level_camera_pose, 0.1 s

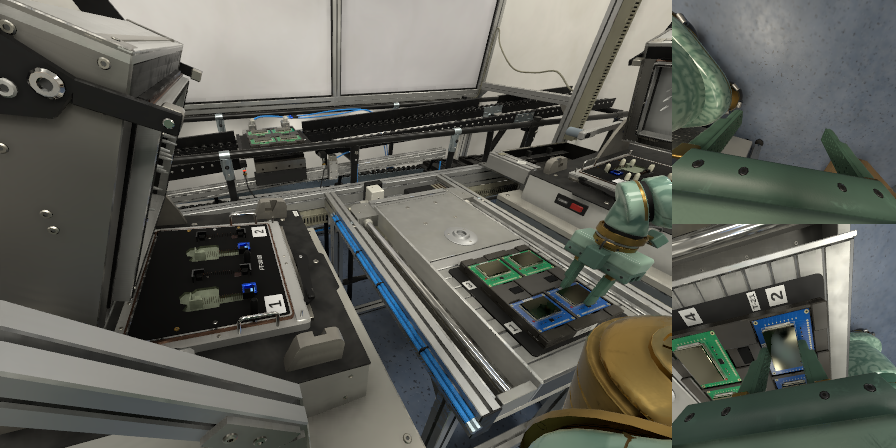R 505 437 417, -9 100 -3, 33 0 -94, 39. L -301 718 -463, 0 100 0, -90 0 -45, 110. Base. Head -42 33. Camera 1277, 0 55 84, 100 0 0
R626609354491600497533500406039 L425679134500600500410500455110 B500500500 E500500

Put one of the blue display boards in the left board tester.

R626607354491600497533500406029 E501500
